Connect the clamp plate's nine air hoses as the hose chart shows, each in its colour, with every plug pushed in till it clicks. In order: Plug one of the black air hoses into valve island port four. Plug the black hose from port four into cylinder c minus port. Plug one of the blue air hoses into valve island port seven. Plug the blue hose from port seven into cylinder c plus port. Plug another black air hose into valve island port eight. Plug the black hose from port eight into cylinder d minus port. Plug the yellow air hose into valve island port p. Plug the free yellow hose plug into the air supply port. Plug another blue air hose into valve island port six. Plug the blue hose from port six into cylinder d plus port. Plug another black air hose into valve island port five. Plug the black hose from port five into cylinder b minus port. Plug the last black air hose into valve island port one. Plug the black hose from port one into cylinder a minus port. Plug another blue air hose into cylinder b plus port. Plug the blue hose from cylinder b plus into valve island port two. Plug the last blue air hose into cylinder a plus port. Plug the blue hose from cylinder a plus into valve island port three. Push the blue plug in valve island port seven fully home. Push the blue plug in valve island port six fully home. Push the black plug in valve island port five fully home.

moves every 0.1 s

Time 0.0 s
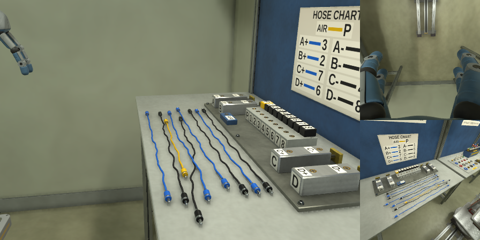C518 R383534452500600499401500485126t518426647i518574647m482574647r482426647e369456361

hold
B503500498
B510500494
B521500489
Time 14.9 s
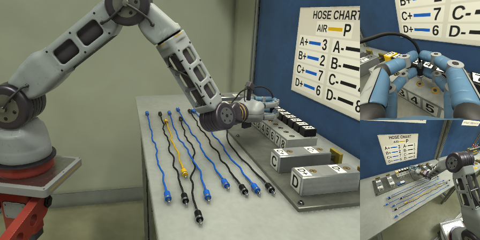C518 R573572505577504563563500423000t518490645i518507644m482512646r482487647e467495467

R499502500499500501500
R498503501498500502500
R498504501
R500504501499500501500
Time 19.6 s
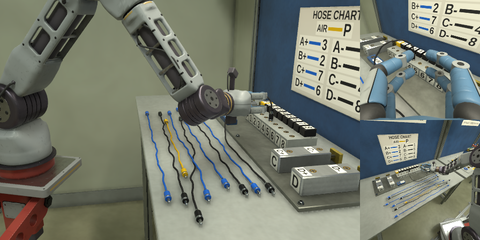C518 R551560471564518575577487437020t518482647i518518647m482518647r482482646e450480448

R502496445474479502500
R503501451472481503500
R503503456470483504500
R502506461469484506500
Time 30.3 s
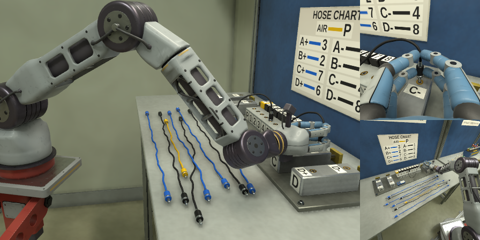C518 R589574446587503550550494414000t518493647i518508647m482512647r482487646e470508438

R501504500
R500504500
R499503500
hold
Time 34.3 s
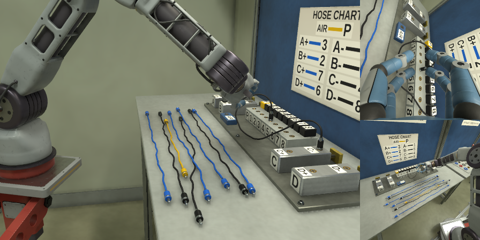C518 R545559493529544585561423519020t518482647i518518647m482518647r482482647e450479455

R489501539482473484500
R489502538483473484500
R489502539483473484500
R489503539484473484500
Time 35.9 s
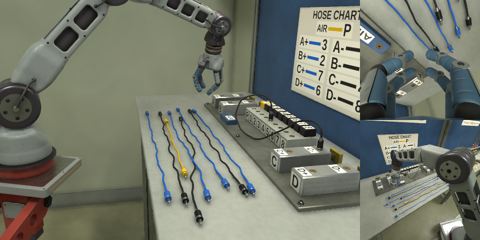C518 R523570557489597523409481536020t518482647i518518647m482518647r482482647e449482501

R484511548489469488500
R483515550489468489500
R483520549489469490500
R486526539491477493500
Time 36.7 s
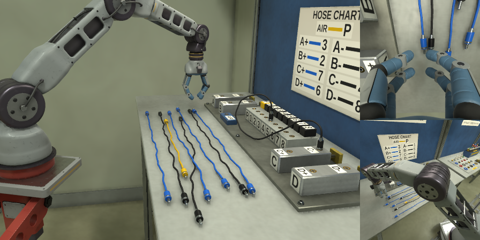C518 R515583582500600500401500485020t518482647i518518647m482518647r482482647e446493523

hold
R500501498500500500500
R502507490499498500500
R503515481499496500500
R503522477499495500500
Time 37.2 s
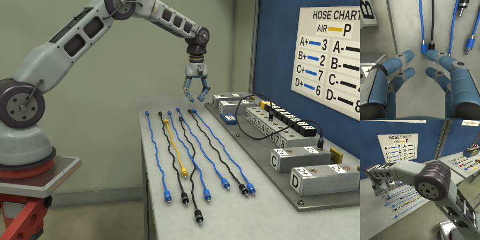C518 R515586578500600499402500482020t518482647i518518647m482518647r482482647e447492522

R502525479499495499500
R501525487
R501522495500499500500
R501513499
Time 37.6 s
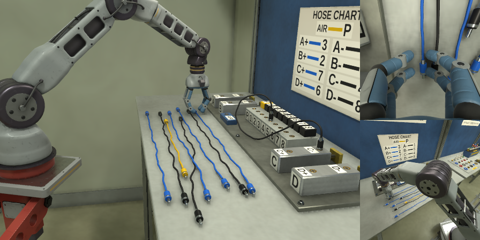C518 R516596572500600499403500478020t518482647i518518647m482517647r482482647e449493521

hold
R499502500
Rm500501500
hold
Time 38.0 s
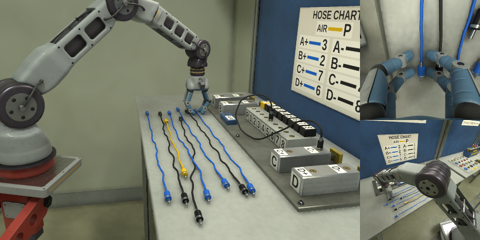C518 R516597572500600499403500477020t518482647i518518647m482517646r482482647e449493521

R500502500
R500503500t500502500i500498500m500499500r500502500
Rt500505500i500495500m500496500r500505500
Rt500505500
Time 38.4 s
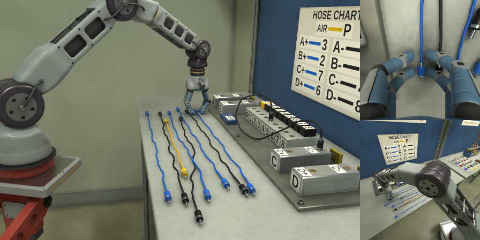C518 R516597572500600499403500477017t518484647i518517647m482516646r482483647e449493521

Rt500505500i500495500m500496500r500505500
Rt500505500i500495500m500496500r500505500
Rt500505500i500495500m500501500r500500499
Rt500505500i500495500m500501500r500499500
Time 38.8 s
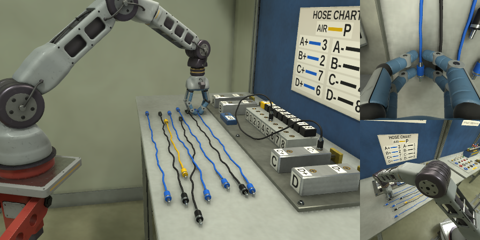C518 R516597572500600499403500477004t518491647i518511647m482514647r482486647e449493521

Rt500505500i500495500
Rt500506500i500495500
Rt500506499i500494499
Rt500504498i500495498m500498499r500503499
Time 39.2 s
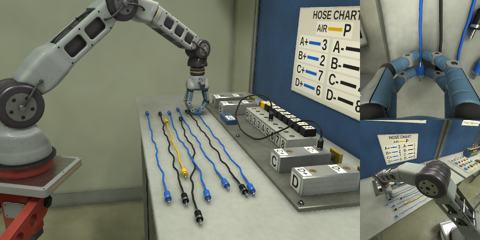C518 R516597572501600498403500477002t518493648i518511648m482515647r482485647e449493521

Rt500509496i500488495m500490497r500510497
Rt500513494i500482492m500484494r500516494
Rt500515493i500479490m500483493r500517493
hold
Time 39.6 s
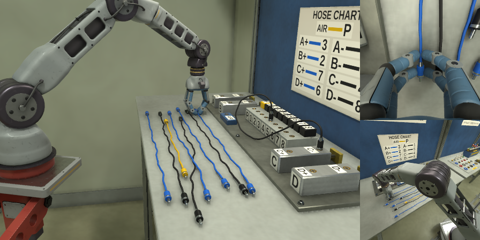C518 R516597572501600498403500477001t518493648i518510647m482513646r482488646e449493521

R500501499
R500489497
R500474494502504501500
R502458487507514502500
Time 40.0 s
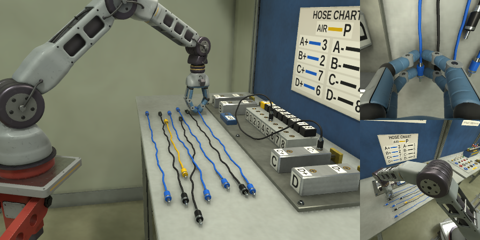C518 R516592571500600499402500479001t518493648i518510647m482513646r482488646e448491519

R503453479512524505500
R505457471514529508500
R505468466513530510500
R506478463512530511500
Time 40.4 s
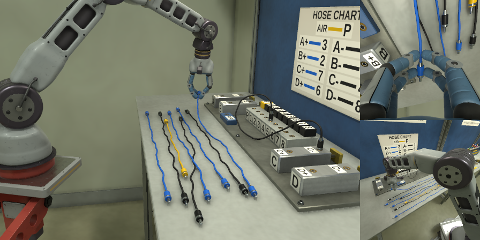C518 R517575561494598518402491517001t518493648i518510647m482513646r482488646e445481505

R506484462511530512500
R506491462511530513500
R506494462511530514500
R505496463511529515500
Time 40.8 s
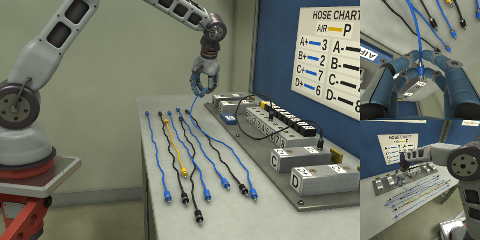C518 R519570545489592538422469554001t518493648i518510647m482513646r482488646e445476492

R505495465511529515500
R505496466511529515500
R504496466511528515500
R504496466511528516500
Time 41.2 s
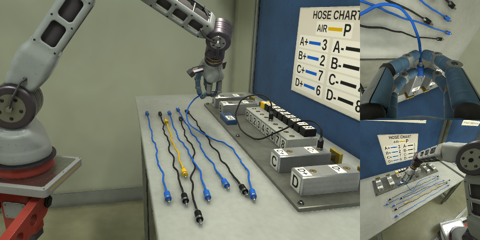C518 R521568532490582557459445573001t518493648i518510647m482513646r482488646e445474481

R504496467512528516500
R504497467512528516500
R503497467513527516500
R503497468513527516500
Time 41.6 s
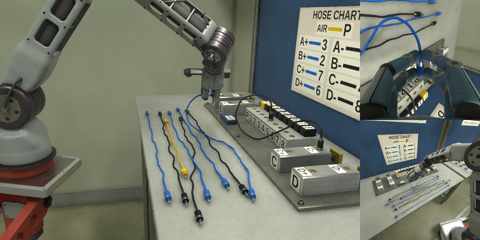C518 R523566518499569572504428569001t518493648i518510647m482513646r482488646e444473471

R503496468514527516500
R503496468514526516500
R503497468515526516500
R503497468515526516500
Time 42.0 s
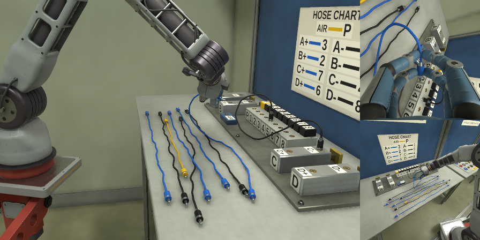C518 R525564505515554583544422543001t518493648i518510647m482513646r482488646e442472463

R503497468516526515500
R503497468517526515500
R505497467517526515500
R509496467518525514500
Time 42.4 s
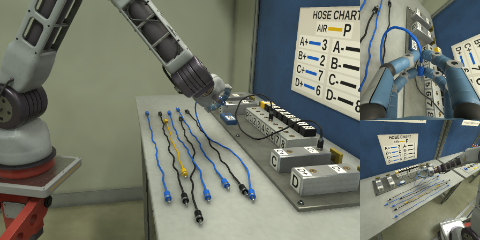C518 R527562492537540584571429503001t518493648i518510647m482513646r482488646e439471456

R513497467519524514500
R520499469521524513500
R529500472522524512500
R540503477523522511500
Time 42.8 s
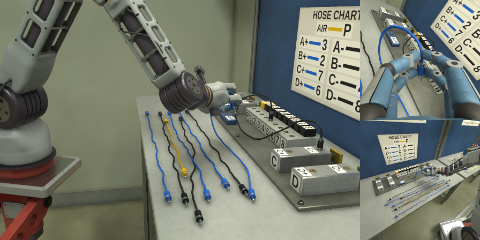C518 R536561479559525577576450458001t518493647i518510647m482513646r482488646e441473450

R548504482525521510500
R556507489526519508500
R559509496525516506500
R559515506522512505500
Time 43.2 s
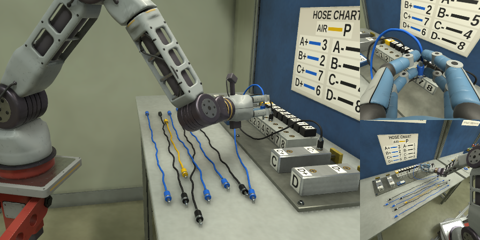C518 R559563473576508565565481426001t518494647i518510647m482513646r482488646e455484449

R553518514518508503500
R539521517510505501500
R524520515504502500500
R511512509
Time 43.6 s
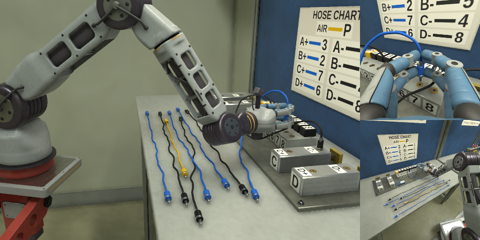C518 R576571478580500559559496420001t518494647i518510647m482513646r482488646e467497453

hold
hold
hold
R500500501
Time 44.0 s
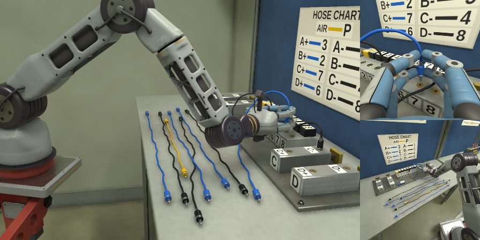C518 R577572479581500559559496420001t518494647i518510648m482513646r482488646e468498453

hold
hold
hold
R499503500499500500500
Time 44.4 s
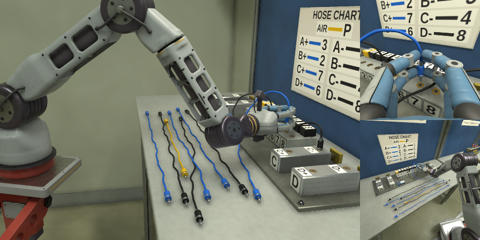C518 R577572479581500559559496420001t518494647i518510648m482513646r482488646e468498453

R498506499
R498506499
R500505500
R501504501500500501500
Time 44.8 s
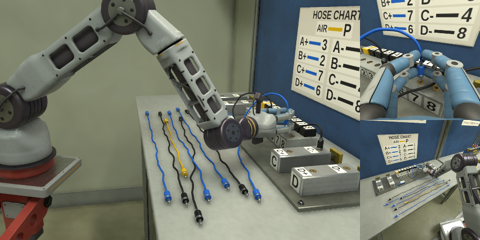C518 R576574479581500559559495420001t518494647i518510648m482513646r482488646e469499453

R501504501
R500503500
R500504500
hold
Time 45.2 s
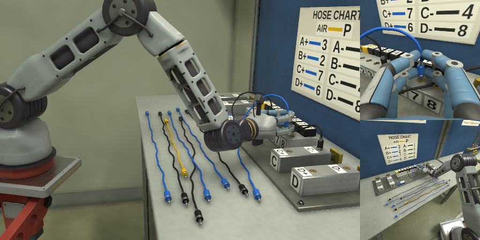C518 R576575479581501559559495420000t518494647i518510648m482513646r482489646e469500453

hold
hold
R499502500t500509496i500486494m500490497r500508497
R499503500t500508496i500488495m500492497r500507497
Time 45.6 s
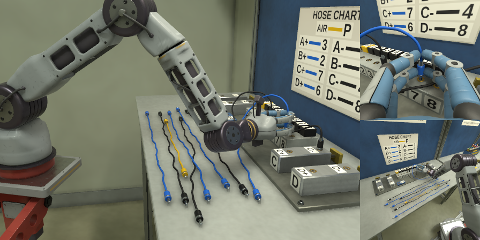C518 R576576479581501559559495420001t518494647i518511648m482514646r482489646e469500453

R499506500
R500508500
R500509500t500508497
R500510500
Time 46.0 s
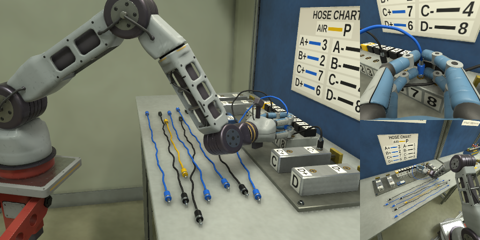C518 R576577479581501559559495420001t518494647i518511648m482514646r482489646e470501452

R500511500
R500511501r500506498
R500510501
hold
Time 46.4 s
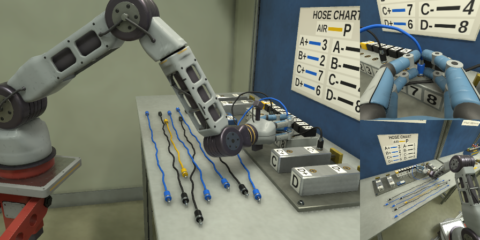C518 R576579478581500559559495420001t518494647i518511648m482513646r482489646e471503452

hold
R500504501t500506497i500489495m500493498r500505498
R500501501t500499498i500496497m500498499r500500499
R500500501t500491499i500504498m500503500r500495500
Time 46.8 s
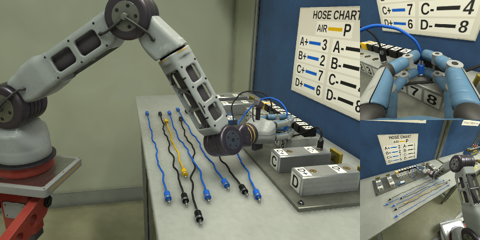C518 R576578478581501559559495420002t518493647i518510647m482514646r482488645e471502452

R498500499t500489500i500507499m500504501r500494501
R489497492t500490500i500508500m500505501r500494501
R478492483t500495500
R467481475i500502500r500498500
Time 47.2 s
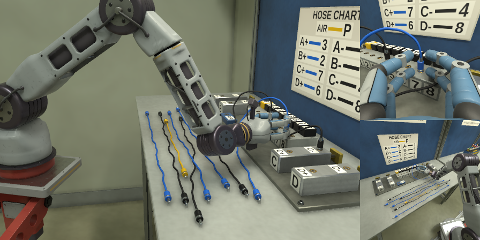C518 R570576474581501559559495419020t518482646i518518646m482518647r482482646e468499450

R462473471
R463467467498497500500m500499500
R468466464495493501500
R475471457488487503500
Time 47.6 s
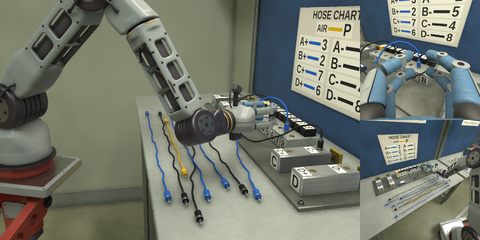C518 R555563460577505564564492424020t518482646i518518646m482518647r482482646e455487443

R482480453481482505500
R488489453476481506500
R492495457474482508500
R494500463473484510500
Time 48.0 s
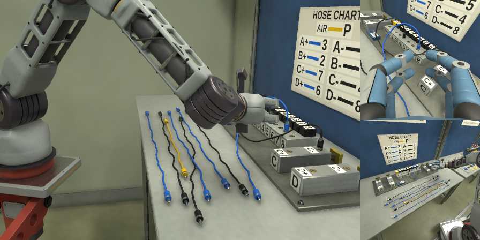C518 R549560442556536575583477448020t518482646i518518646m482518647r482482646e447483434

R495503467472486510500
R495506470471488511500
R495508471470489512500
R495511473470490513500
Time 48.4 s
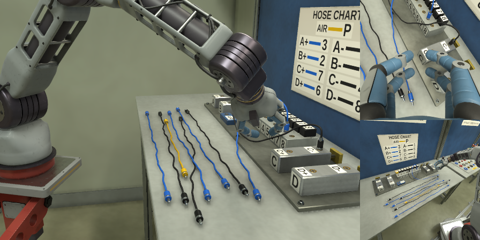C518 R546564428535572560594476474020t518482646i518518646m482518647r482482646e447484433

R495513474471492513500
R496516475470493513500
R495518475470494513500
R495523475470494514500
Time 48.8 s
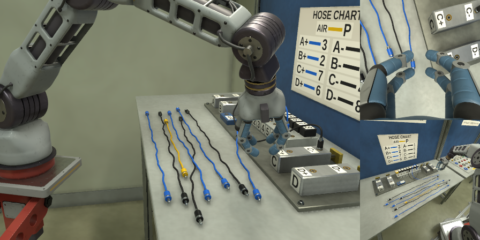C518 R544571416515595527599487492020t518482646i518518646m482518647r482482646e451486437

R495526475472495514500
R497528480479496511500
R497525486487497507500
R498517493493499504500
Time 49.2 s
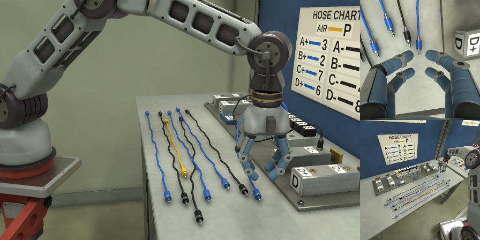C518 R542582407501600501600499499020t518482646i518518646m482518647r482482646e457490440

hold
hold
hold
R501509510501500500500
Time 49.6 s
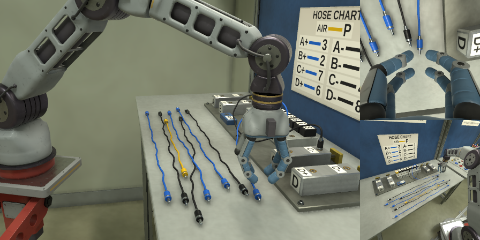C518 R542582407500600500600500499020t518482646i518518646m482518647r482482646e458491440

R503518520
R503525524501500500500
R502526520501501500500
R501526513
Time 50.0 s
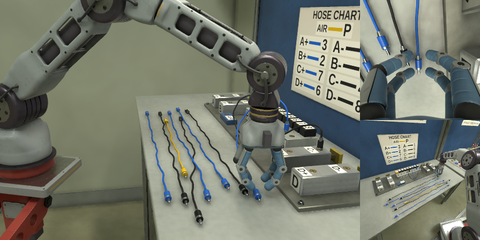C518 R543593416500600501600500498020t518482646i518518646m482518647r482482646e461492443

R501522505
R500513501
R500505500
hold
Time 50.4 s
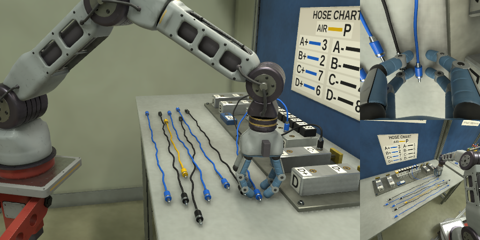C518 R543597417500600501600500498020t518482646i518518646m482517646r482482646e462494443

Rt500501500i500499500m500499500
Rt500505500i500496500m500495500r500504500
hold
Rt500505500i500496500
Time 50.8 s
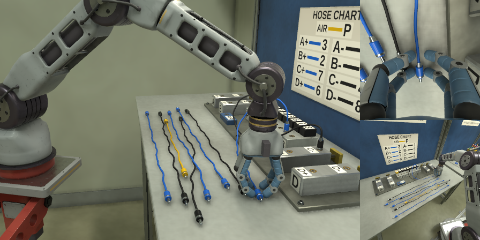C518 R543597417500600501600500498012t518486646i518515646m482514646r482484646e462494443

Rt500505500i500496500m500495500r500504500
Rt500504500i500496500r500499500
Rt500505500i500496500m500501500
Rt500505500i500495500m500501500r500499500
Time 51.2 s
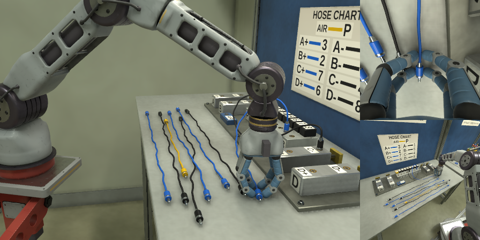C518 R543597417500600501600500498003t518491647i518511647m482513647r482484646e462494443

Rt500505500i500495500m500501500
Rt500505500i500495500r500499501
Rt500506499i500494499
Rt500505498i500494498m500496499r500504499
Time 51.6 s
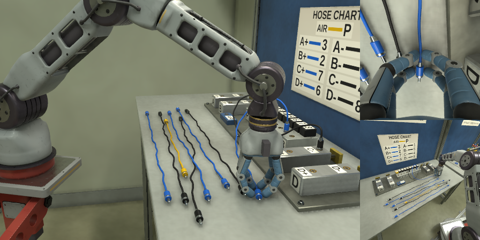C518 R543597417500600502600500498002t518492648i518510648m482514647r482483647e462494443

Rt500509495i500487494m500489496r500511496
Rt500514493i500481491m500483493r500517493
Rt500515493i500480490m500483492r500517493
hold
